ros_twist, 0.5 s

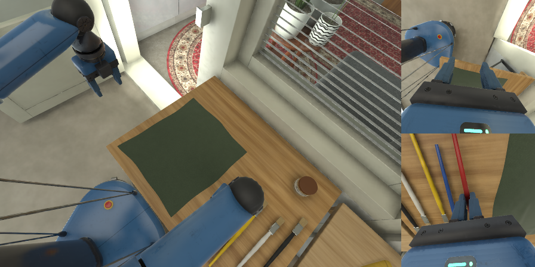R 433 -235 43, 0 0 -100, -12 99 0, 12. L 375 259 160, 0 0 -100, 100 9 0, 60. Base. Camera 293 -200 679, 35 27 -90, 76 -65 9

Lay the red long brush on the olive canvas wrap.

right_twist: {linear: {x: -0.030, y: 0.086, z: 0.046}, angular: {x: 0.00, y: -0.01, z: 0.54}}
right_gripper: {position: 0.009}
left_twist: {linear: {x: 0.000, y: 0.000, z: 0.000}, angular: {x: 0.00, y: 0.00, z: 0.00}}
left_gripper: {position: 0.060}
cmd_vel: {linear: {x: 0.000, y: 0.000}, angular: {z: 0.000}}
